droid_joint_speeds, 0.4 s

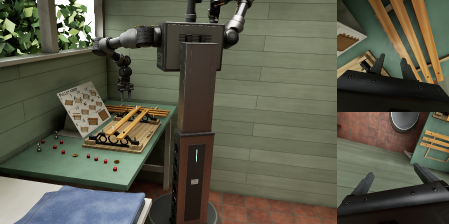R joints -21 146 38 117 -63 45 159, 429 -317 563, 0 0 -100, 0 100 0, 110. L joints 76 43 -108 97 -63 -13 -18, 471 326 114, 0 0 -100, 34 -94 0, 44. Torso joints 936. Base. Camera -1520 568 642, 92 -27 -30, -27 -96 3

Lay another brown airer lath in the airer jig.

[0.00, 0.00, 0.00, 0.00, 0.00, 0.00, 0.01, 0.00, -0.18, -0.37, 0.06, -1.48, 0.18, 0.52, 0.32, 0.60, 0.001, 0.000, 0.000, 0.000]
